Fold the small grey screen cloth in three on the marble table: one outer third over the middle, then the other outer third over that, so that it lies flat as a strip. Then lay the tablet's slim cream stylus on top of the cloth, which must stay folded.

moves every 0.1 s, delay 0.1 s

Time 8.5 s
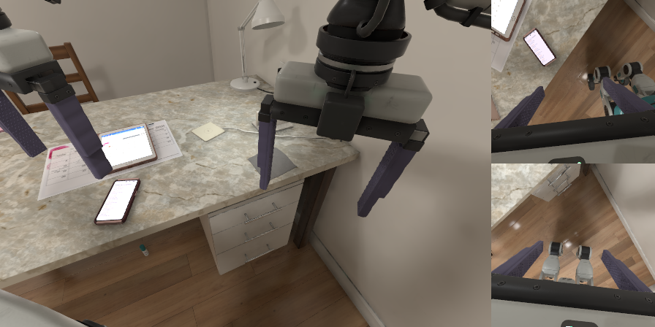C543 R524567299500600500594500465128e590514266 L432560310500600500594500466128e377503260

hold
L501500500
L505501499499498497500
L511503498498496493500
L518504498496493489500
L525503498494490485500e495512504
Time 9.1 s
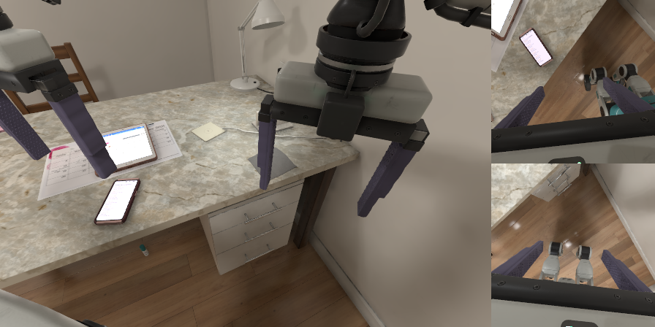C543 R524567299500600500594500465128e590514266 L436561309507600498595492470128e375505261

L533502497491487481500e494515505
L540498497488484476500e492520506
L545491498485482473500
L549483501481479471500
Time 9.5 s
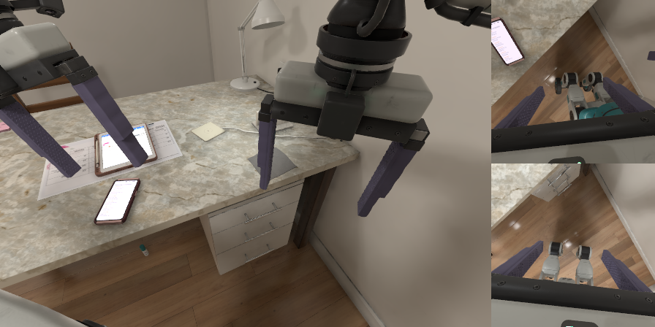C543 R524567299500600500594500465128e590514266 L451560308540591488591459495128e372514264

L551475505475477469500
L549465510469476466500
L545456517463476465500
L539449527456477465500e500542517
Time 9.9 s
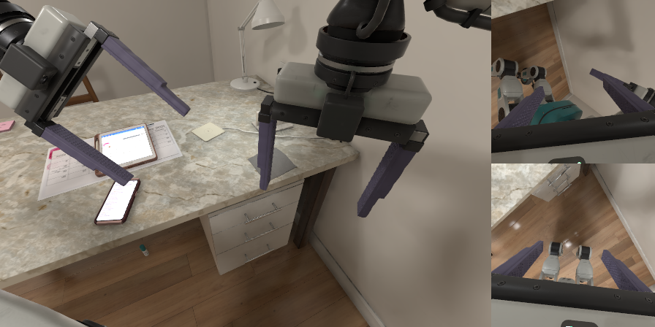C543 R524567299500600500594500465128e590514266 L473547311582553480556431547128e370529270

L530447539449479465500
L520449551443482465500e507544520
L512457564437485466500e512543520
L506470577432489467500e517543522
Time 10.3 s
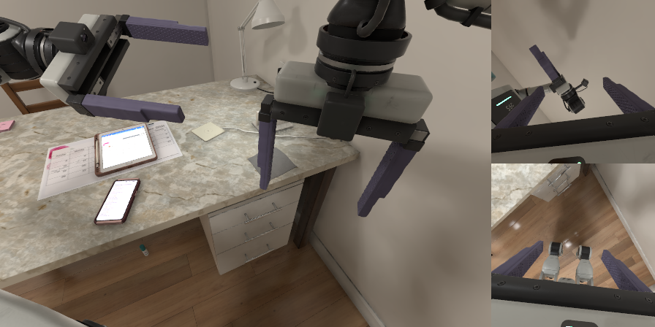C543 R524567299500600500594500465128e590514266 L485525330599489491506479598128e373549279

L503490590431491468500e521542522
L504510596435492472500e525535524
L508528593440492477500e527526525
L514541584445492483500e528519525
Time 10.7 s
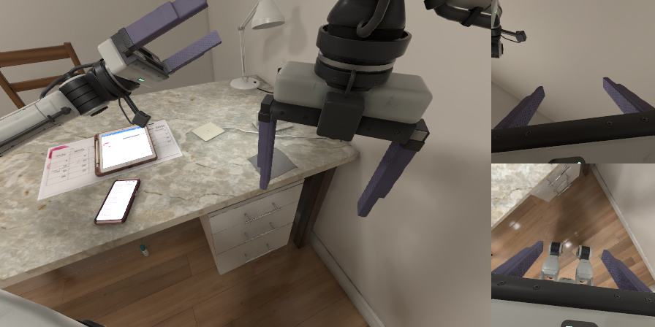C543 R524567299500600500594500465128e590514266 L487524369584458534507571570128e384564290

L522552573448493487500e530514526
L529559561450494490500
L536564546451495493500
L540566531452495495500
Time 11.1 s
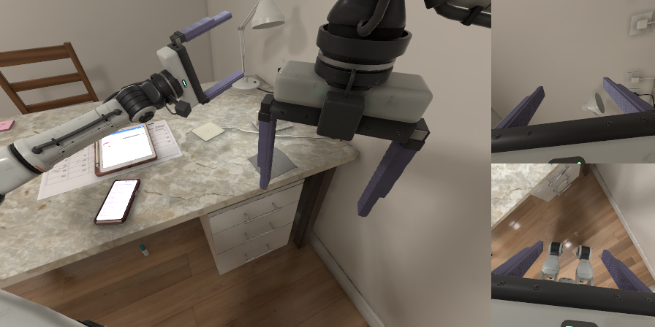C543 R524566299500600500594500465128e590514266 L498547398574483565521598501128e398566302

L542567517455494498500e537498524
L541564504458494502500e537492523
L537559493460494504500e536487521
L531554485463493506500e535483519
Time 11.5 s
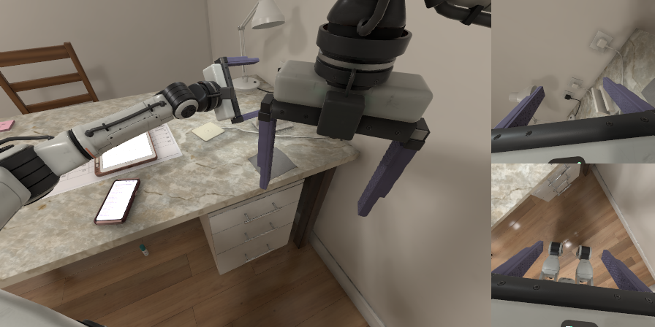C543 R524566299500600500594500465128e590514266 L516576404569528567526577441128e414564312

L523547481466491509500e536481517
L514541479468490510500e534480514
L505534481470488509500e531478511
L498526487474487507500e527480508
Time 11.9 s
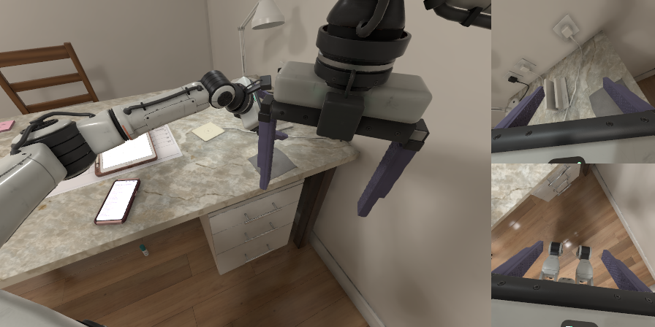C543 R524567299500600500594500465128e590514266 L525596395554566551530541414128e429555318

L494517492478488505500e525486506
L493511495482490503500e520489504
L495506496485491501500e515490502
L496504497488492500500e511492501
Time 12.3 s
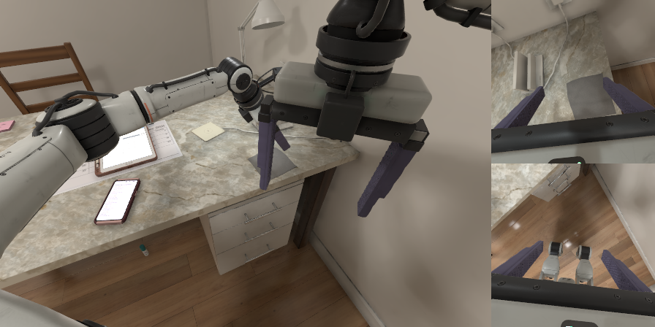C543 R524567299500600500594500465128e590514266 L523603392542583535544515411128e437550320

L497503497490493500500e510493501
L498501498492495500500
L499500498494497500500
L499500498496498500500
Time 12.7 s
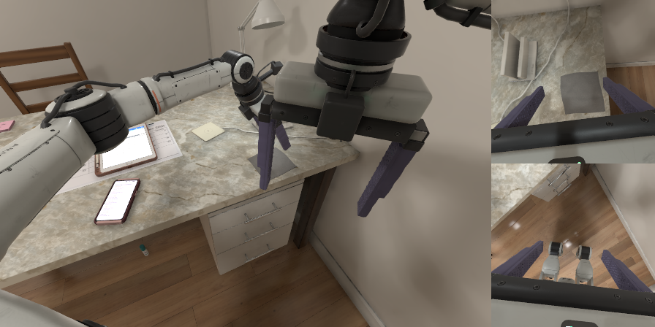C543 R524567299500600500594500465128e590514266 L522604391540588527552502415128e441548320

hold
L500500500500499500500
hold
hold
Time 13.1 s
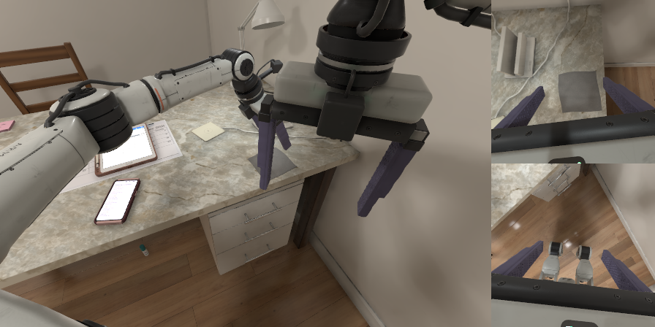C543 R524567299500600500594500465128e590514266 L522604390539588525554500416128e442548320

L500519497500500500460
L499538495500500500460
L499546494500500499460
L499541494500500499500e497517498
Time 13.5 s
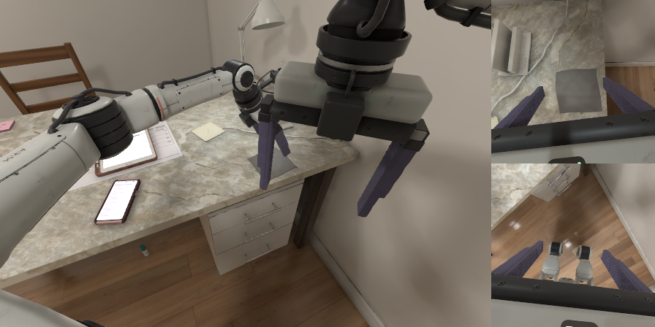C543 R524567299500600500594500465128e590514266 L522614389539588525554500416128e440555319

L499531496
L499521498500500500460
L500513498500500500460
L500508498500500500473
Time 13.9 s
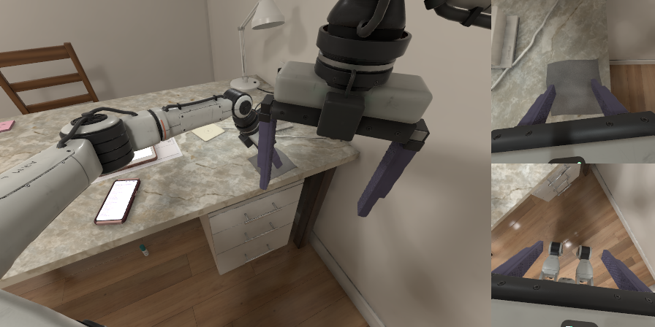C543 R524567299500600500594500465128e590514266 L521627387540588525554500416056e440559319

L500504499
L500501500
hold
hold
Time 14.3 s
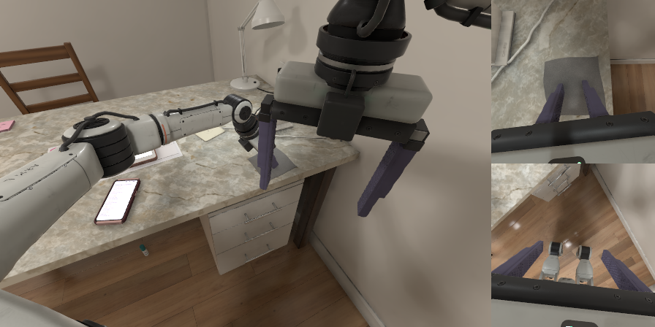C543 R524567299500600500594500465128e590514266 L521628387540588525554500416040e440559319

L500500500
L500502500
L500503500
L500503500
L496504500499499501500
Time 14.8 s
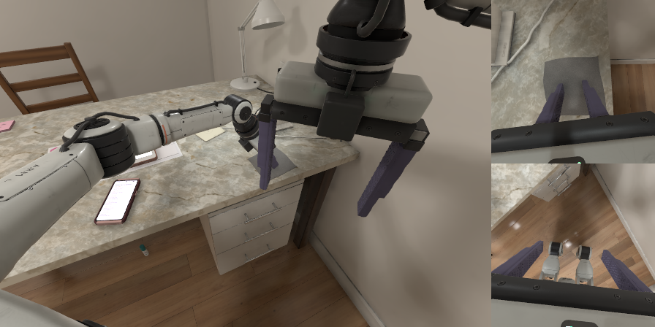C543 R524566299500600500594500465128e590514266 L522629387540588526554500416040e440560319

L488505499498496503500
L478505497497491505500
L469505495495488506500
L464506495494486506500
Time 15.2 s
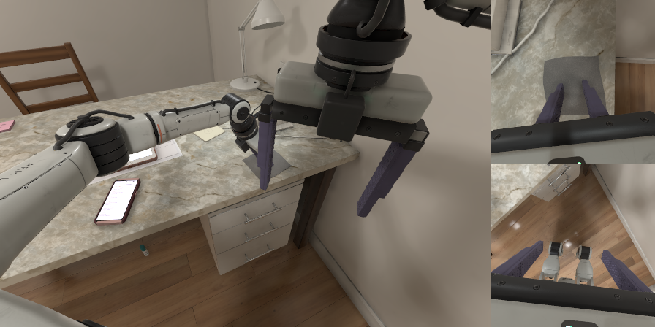C543 R524567299500600500594500465128e590514266 L514629386532591526563500423040e436558319

L462506494494485507500
L462506493493485507500
L462506492493486506500
L462507491492486506500
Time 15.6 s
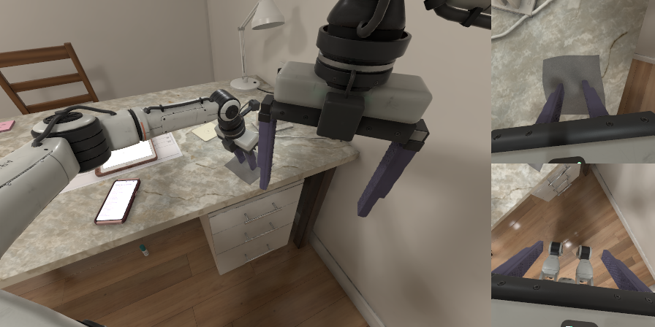C543 R524567299500600500594500465128e590514266 L498629384519595524578500438040e429556318

L462507491492485505500
L463507490492485505500
L463507489491485505500
L463506488491485504500
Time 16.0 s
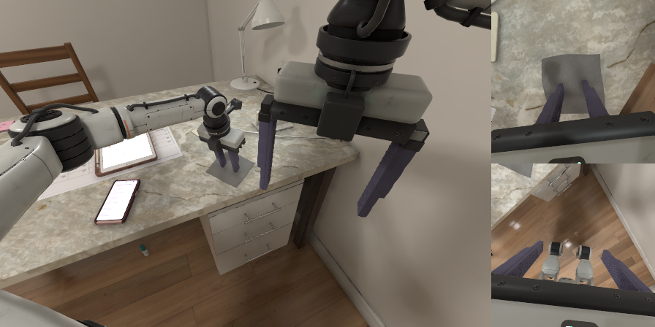C543 R524567299500600500594500465128e590514266 L483630380508598517590500457040e423555317

L463506488491485504500
L464506487491486503500
L464506487491486502500
L468506488492487502500
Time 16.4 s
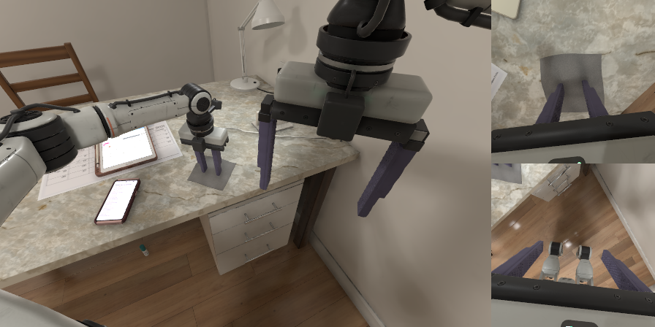C543 R524567299500600500594500465128e590514266 L468630375502600506597500477040e416555315

L475505489493489502500
L484505492495493501500
L492505496
hold
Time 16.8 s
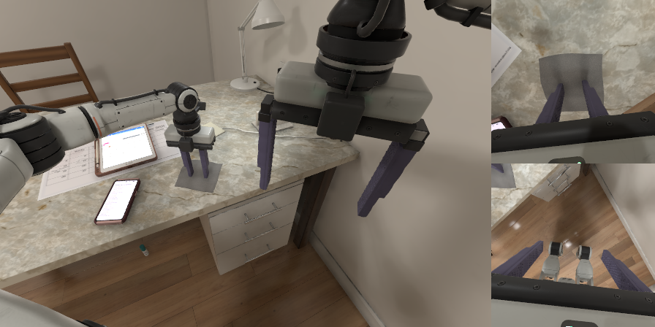C543 R524566299500600500594500465128e590514266 L461630372500600500599500487040e413555314

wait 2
L499498500
L495495500499500500490
L481495502500500499490
L466497504500501498478
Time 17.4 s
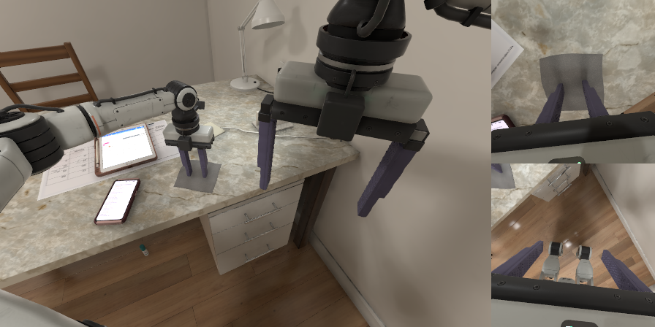C543 R524567299500600500594500465128e590514266 L459629372500600500599500487040e411554313

L464500505
L472503505499501498500
L485506503
L494509501
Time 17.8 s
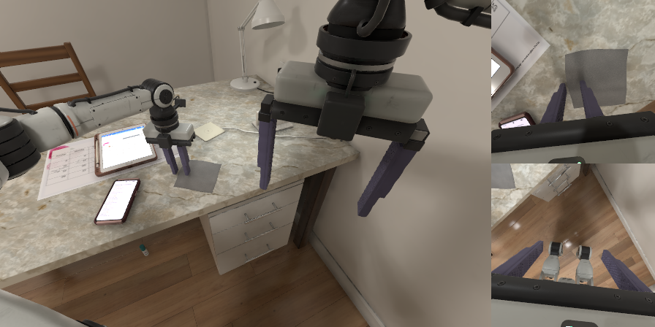C543 R524566299500600500594500465128e590514266 L446629374503600499599497486018e405554310

hold
hold
hold
hold
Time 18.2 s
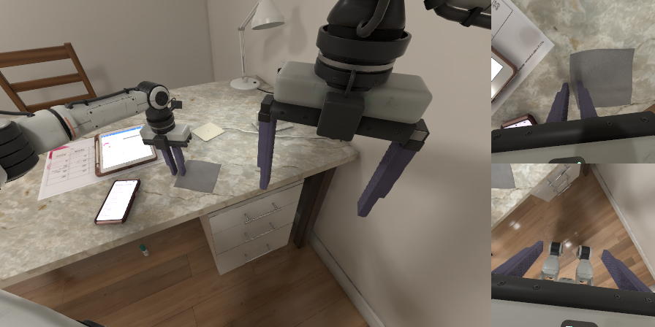C543 R524567299500600500594500465128e590514266 L445630374504600499599496486018e405555310

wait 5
L499505500500500501497
hold
L499504499
L499504499500499501497
hold
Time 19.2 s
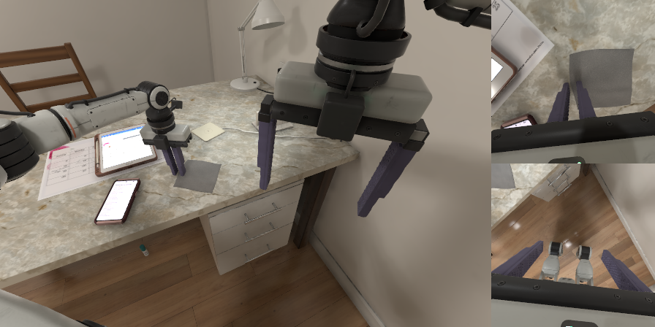C543 R524567299500600500594500465128e590514266 L445630374504600499599496486013e405555310

L498504500500500501497
hold
L499505499499500500497
L499504499
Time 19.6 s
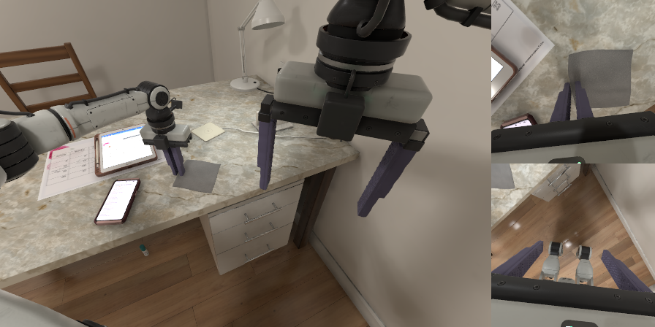C543 R524566299500600500594500465128e590514266 L445630374503600500599497486007e405555310

hold
L500504499500500501500
L500504499500500501497
hold
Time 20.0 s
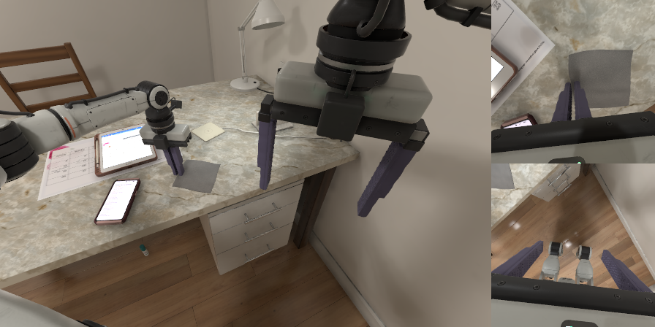C543 R524566299500600500594500465128e590514266 L445630375503600500599497486004e405554310

hold
L501498499500500505500
L503495498501500510500
L505494498501500514500
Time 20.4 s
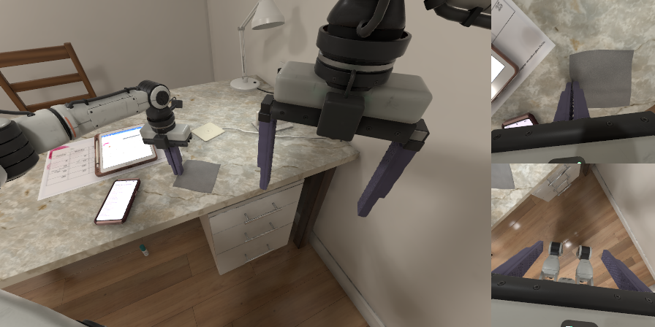C543 R524567299500600500594500465128e590514266 L445629374498600500599502486002e407554311

L508491498502501515500
L510490498502501517500
L511491498502500518500
L512493499503500518500
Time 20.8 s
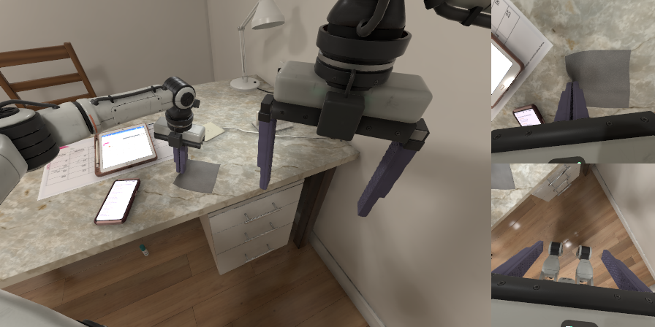C543 R524566299500600500594500465128e590514266 L449625373475597503596525486002e418552316

L512495499503500518500
L513498498502500518500
L514500498503500518500
L514502498503500518500
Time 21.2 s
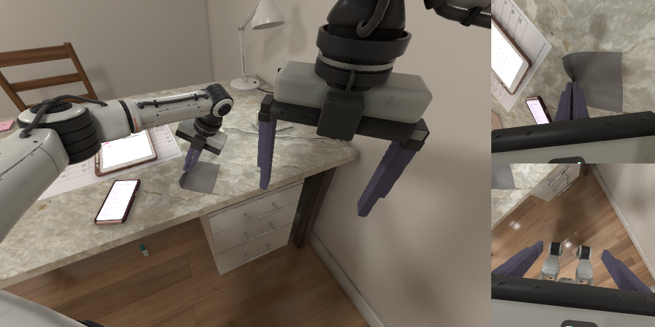C543 R524566299500600500594500465128e590514266 L455624373449586506585551487002e435553319

L513504498503501518500
L513506498503501518500
L511506498502500517500
L507503499502500510500
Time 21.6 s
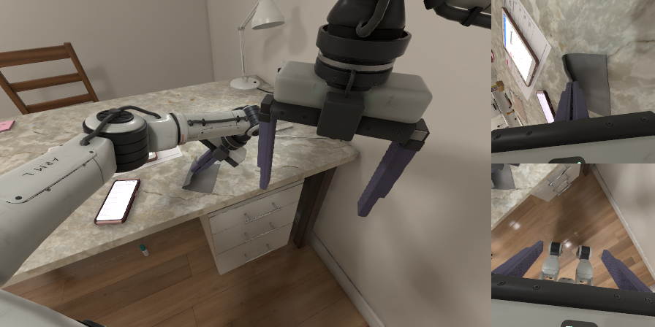C543 R524566299500600500594500465128e590514266 L460625372428569510568573490002e457559317

L503501500501501503500
hold
L500500500
hold
